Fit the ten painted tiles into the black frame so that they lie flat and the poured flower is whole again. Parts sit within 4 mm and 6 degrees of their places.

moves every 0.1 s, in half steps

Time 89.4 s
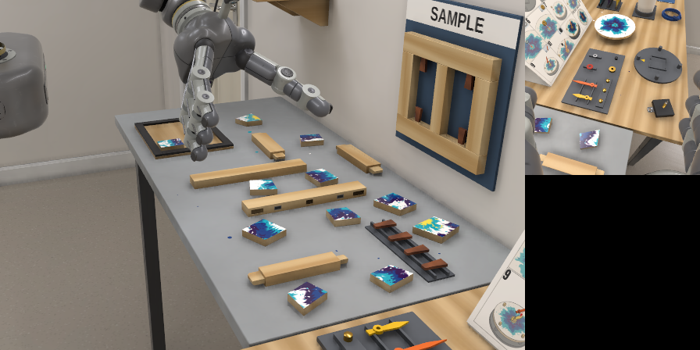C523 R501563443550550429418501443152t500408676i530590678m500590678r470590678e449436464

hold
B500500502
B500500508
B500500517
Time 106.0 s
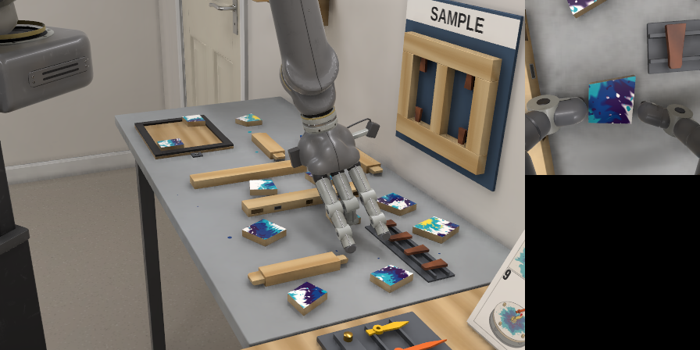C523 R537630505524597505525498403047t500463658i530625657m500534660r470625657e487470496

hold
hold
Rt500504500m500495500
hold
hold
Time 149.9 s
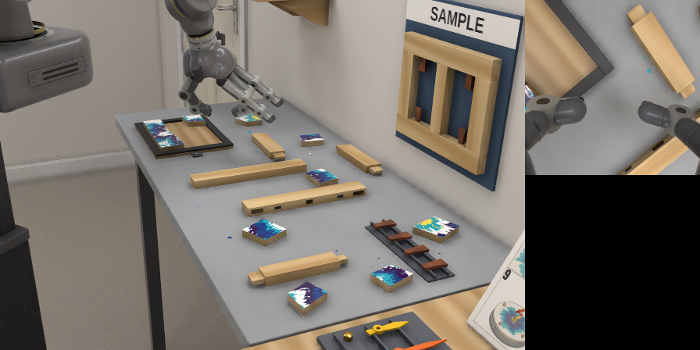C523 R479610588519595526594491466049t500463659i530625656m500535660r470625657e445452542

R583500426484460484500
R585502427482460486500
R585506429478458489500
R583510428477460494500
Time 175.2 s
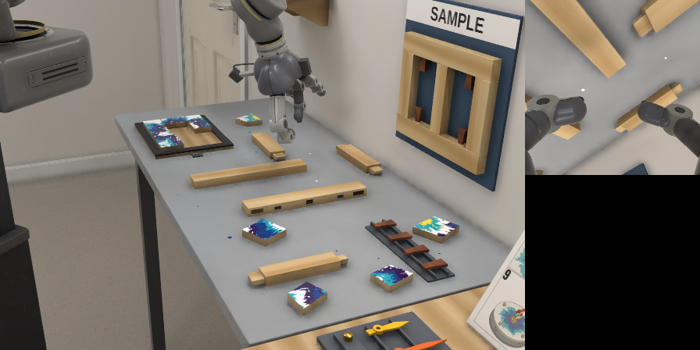C523 R521608557528595517526476593048t500463659i530625657m500534661r470625656e466454521

R578500412482466490500
R576500411482466492500e552516401
R572500414483468494500e548520394
R571502418484470497500
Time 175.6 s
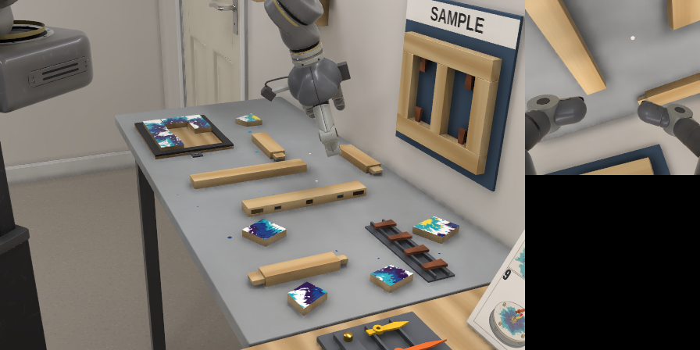C523 R538608537530595511499489599048t500463659i530625657m500534661r470625656e477457501

R569504424486470498500
R570504422486468498500
R571506418488468498500
R571510418491468501500
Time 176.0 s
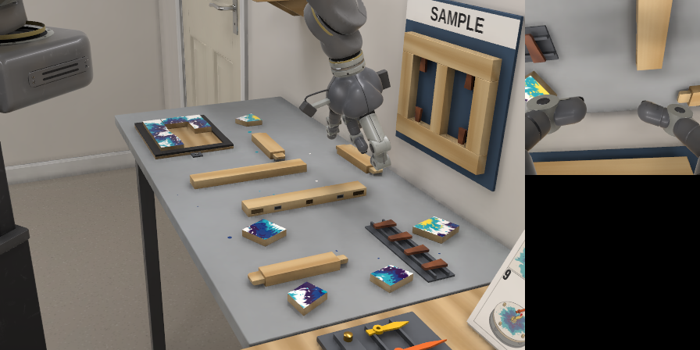C523 R554609519529595508474499597048t500463659i530625657m500534661r470625656e484465479

R571512418495468503500
R571516420499468502500
R567520425501470503500
R558522433503476503500
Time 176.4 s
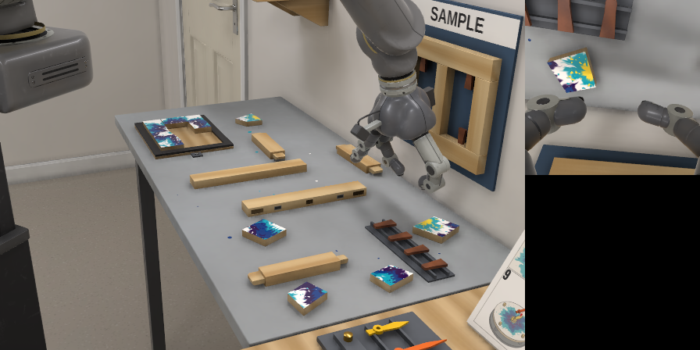C523 R570613502524596513452500588048t500463659i530625657m500534661r470625656e488482456

R549524447504482501500
R534528467502490501500
R520526483500496500500
R508514494
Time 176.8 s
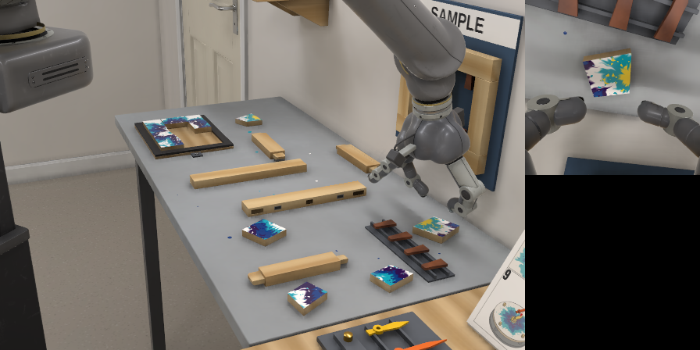C523 R578619494520596517444498583048t500463659i530625657m500534661r470625656e490494449

hold
hold
hold
R501514504t500498503m500503504
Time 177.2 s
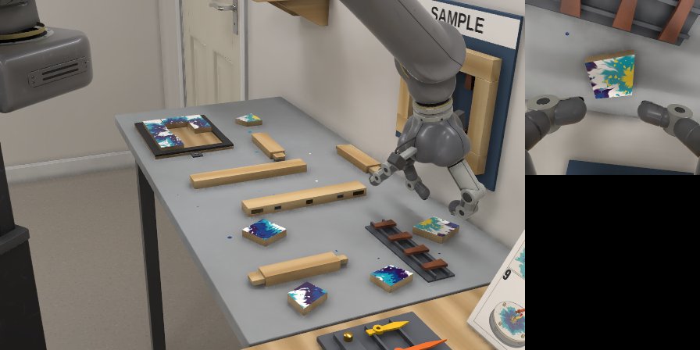C523 R578619493521596516444498583048t500463659i530625657m500534661r470625656e491494450

R503526505e506524500
R504532506
R504532506501500498500m500501501
R504532506
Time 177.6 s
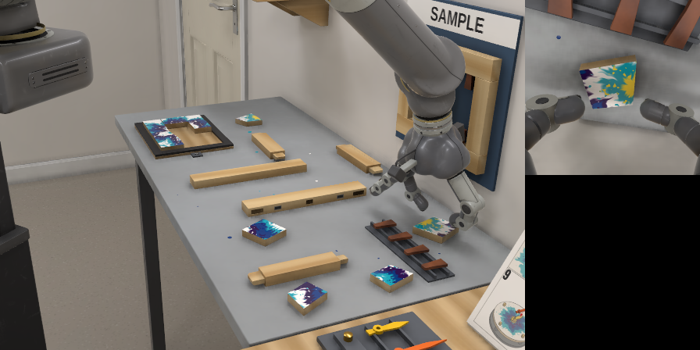C523 R579626495521596516444498583053t500461662i530625657m500538665r470625656e492500450

R503532503
R504520501
Rt500499501
hold
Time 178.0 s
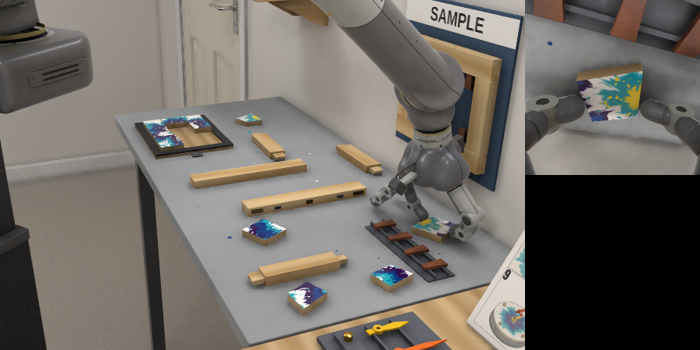C523 R580630495521596517444498583054t500461662i530625657m500538665r470625656e493503451

hold
Rt500502497m500496495
Rt500505495m500495495
Rm500495496
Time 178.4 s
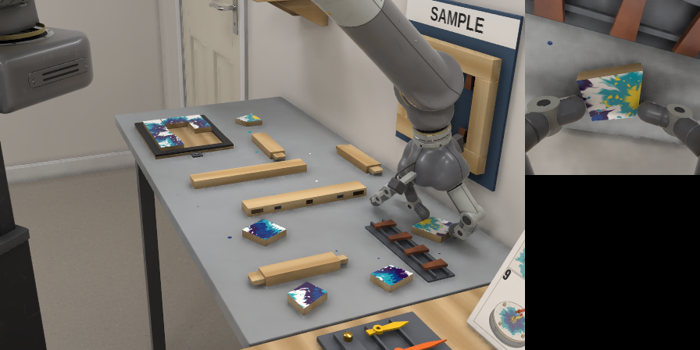C523 R580630495522596517444498583047t500463660i530625657m500534661r470625656e493503451

Rm500496499
Rm500495500
Rt500501500m500499500
Rt500501503i500499501m500494498r500497502
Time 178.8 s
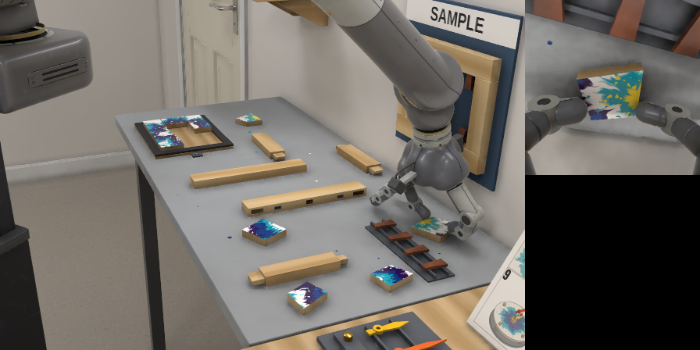C523 R579630495522596517444498583045t500464658i530625657m500532661r470625656e493503451

Rt500502502i500496503m500494497r500494505
Rt500504499i500494505m500492497r500493506
Ri500494505m500491497r500494505
Rt500505497i500492506r500492506
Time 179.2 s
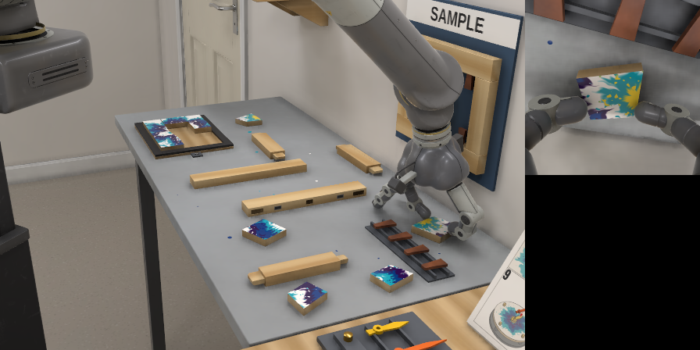C523 R579630495522596516444499583044t500464660i530619661m500531660r470618662e493503451

Rt500506498i500492506m500490497r500492506
Rt500507497m500489496r500492505
Ri500509493r500508494
Ri500509493r500510493
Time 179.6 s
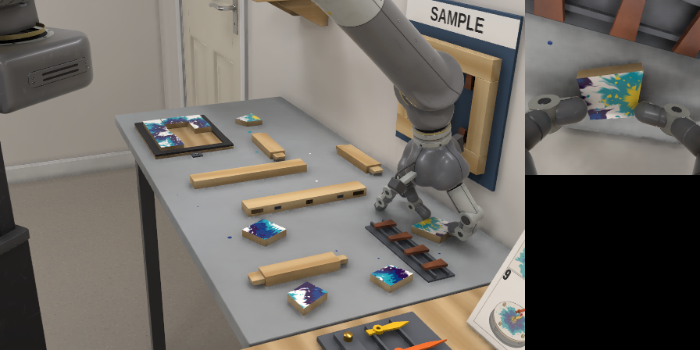C523 R579630495522596516444498583044t500464659i530615665m500531660r470612667e493503451

Ri500509492
Ri500506495r500507494
Ri500506495r500503497
Ri500504497r500503497
Rr500504497
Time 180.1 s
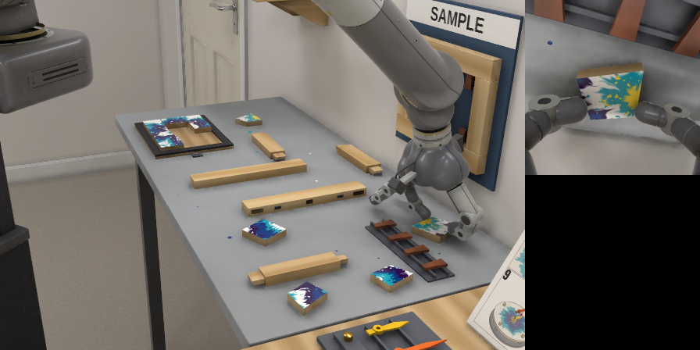C523 R579630495522596516444499583044t500464659i530627655m500531660r470622660e493503451

hold
hold
hold
R497486503
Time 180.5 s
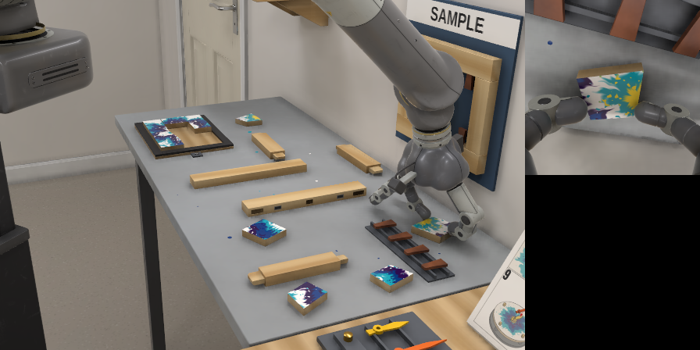C523 R579630495522596516444499583044t500464659i530627655m500531660r470626656e493503451

R494468506
R484454516500502500500
R469446530499506502500
R450444549501520503500
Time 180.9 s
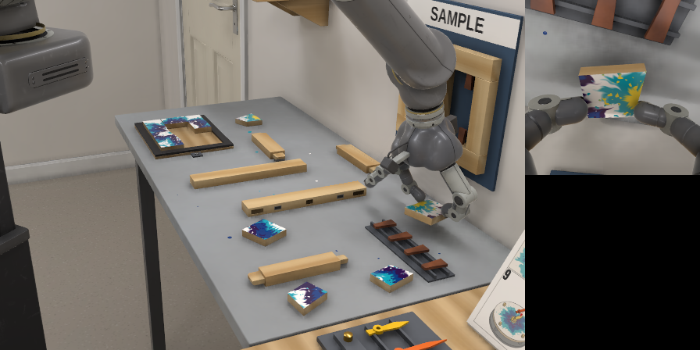C523 R576621499522596516446499584043t500464659i530627655m500531660r470626655e491493452

R435448563503534505500
R429456569503542505500e484414562
R429464569504546506500e483422572
R429472569507550504500e479428582
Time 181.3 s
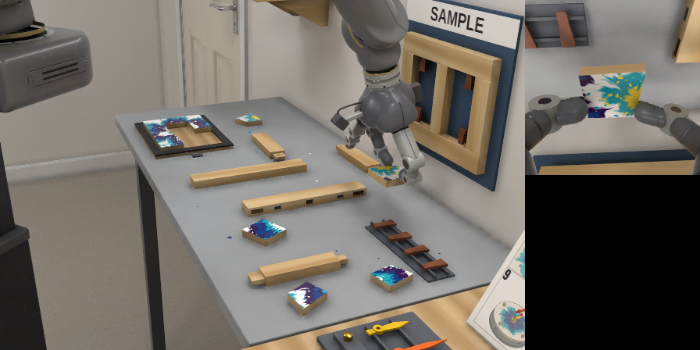C523 R560611513524596512474495596043t500464659i530627655m500531660r470626655e487473466

R426476570509554503500e476434587
R426480570513556504500e470440591
R429484569515556505500e467448594
R429486567515554505500e464456591
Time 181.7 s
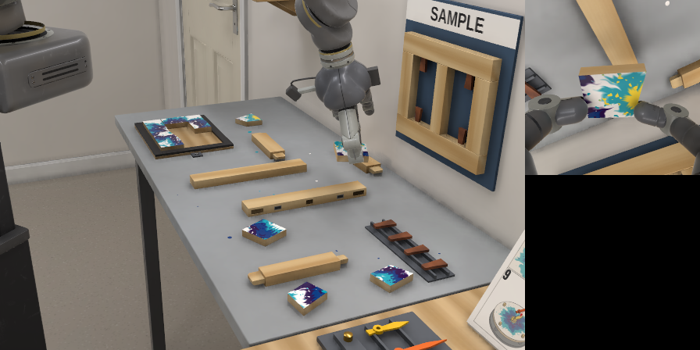C523 R544606529526596511516485597043t500464659i530627655m500531660r470626655e480460487

R429488567517554506500e459460592
R429490567519556506500e455466592
R429492567519556506500e452472587
R430494565519554506500e451478579
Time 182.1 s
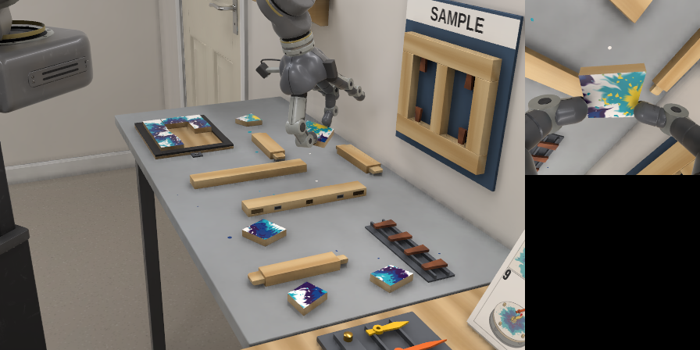C523 R528604544527595513556473578043t500464659i530627655m500531660r470626655e470452508

R430494565520554509500
R432496566522554511500
R433498564522554511500
R433500564521554513500
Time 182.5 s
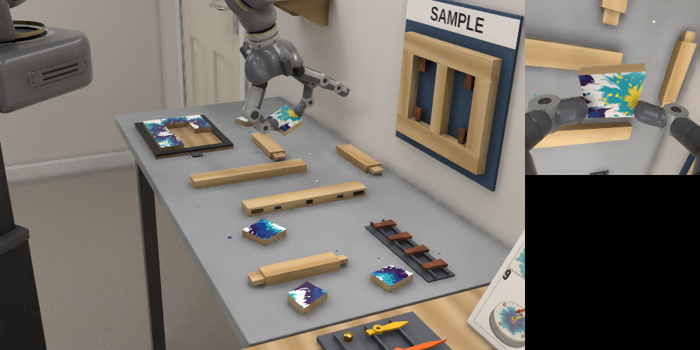C523 R513603558526595518585469542043t500464659i530627655m500531660r470626655e460448522

R432500566520554515500
R433500564517552518500
R434502565515552520500
R434504565514554521500
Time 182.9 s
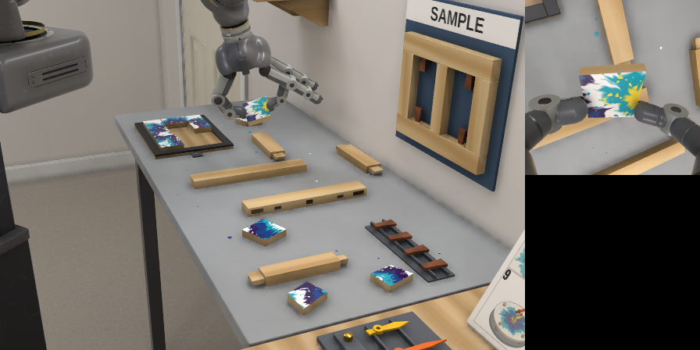C523 R498603573522595520598478498043t500464659i530627655m500531660r470626655e452448530

R434506565511554523500
R435506563508552526500
R436506565504552527500
R437510563499552527500
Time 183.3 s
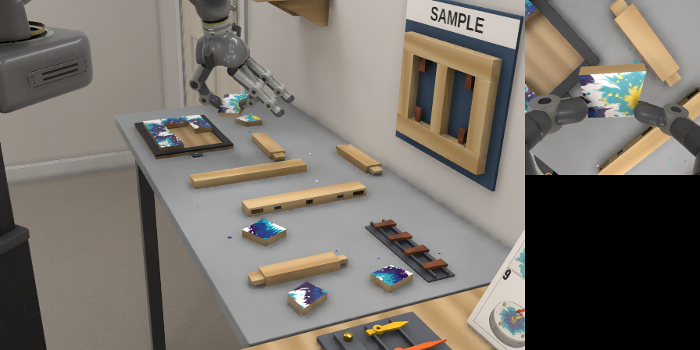C523 R483605587512598519590498456043t500464659i530627655m500531660r470626655e446450538

R437512563498552527500e479522544
R439512562493552527500e478526547
R441514563489550528500e474534553
R441518563485548527500e475542557
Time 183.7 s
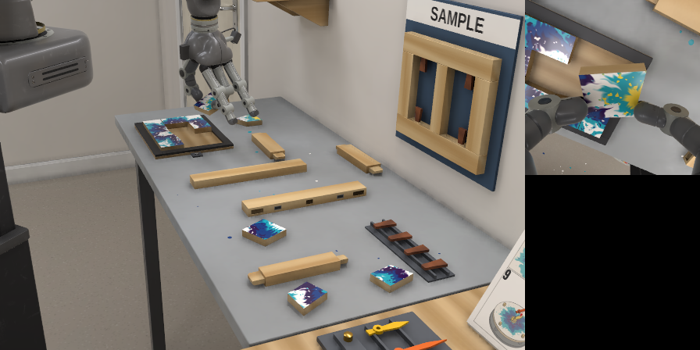C523 R470607600499599513567510427043t500464659i530627655m500531660r470626655e440456550

R442522561481546525500e476550560
R443526559477542524500e480560561
R445532558475538523500
R454538550479532518500
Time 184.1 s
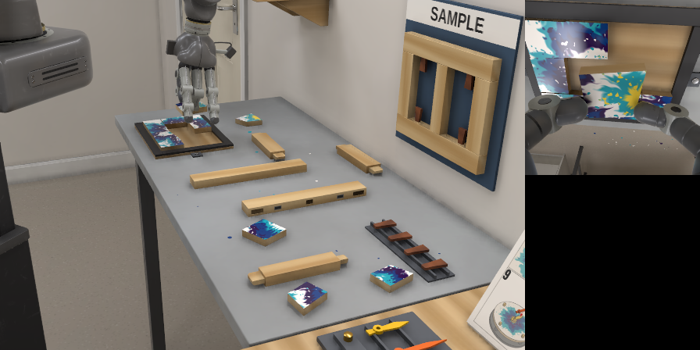C523 R455613614480598498532504405043t500464659i530627655m500531660r470626655e435469563

R462542540485522512500
R475540525494510506500
R487534513
R496520505502500501500
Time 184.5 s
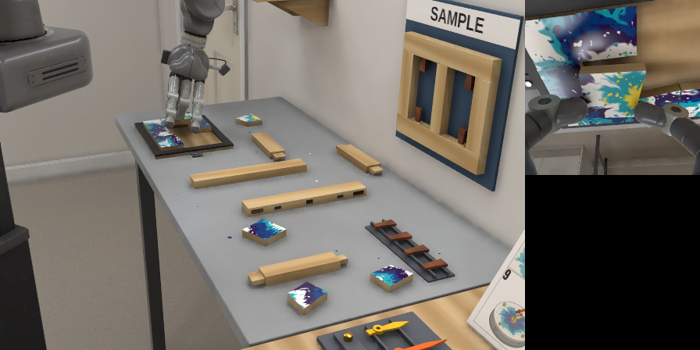C523 R448622621474596493521498402043t500464659i530627655m500531660r470626655e434481570

R500506500
hold
hold
hold
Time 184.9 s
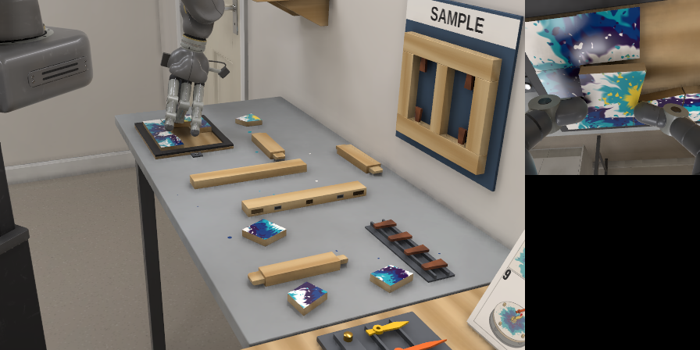C523 R448623621474596493521499402043t500464659i530627655m500531660r470626655e434481570

R500500500500502500500
R500500500501498498500
R499502497501490496500
R497504495501488498500
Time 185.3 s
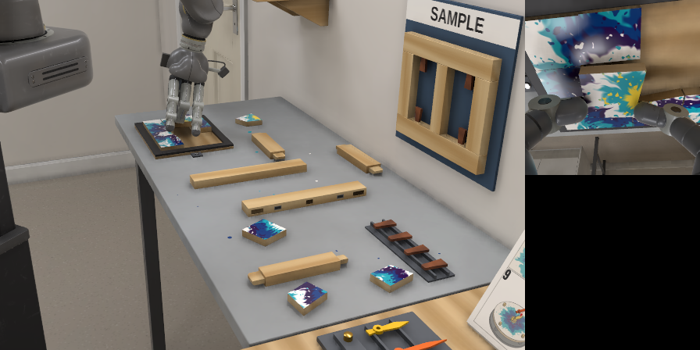C523 R448623620475597493524499403043t500464659i530627655m500531660r470626655e434481570

R497504497501492498500
R500504500
R500506500500500500500
R500512500
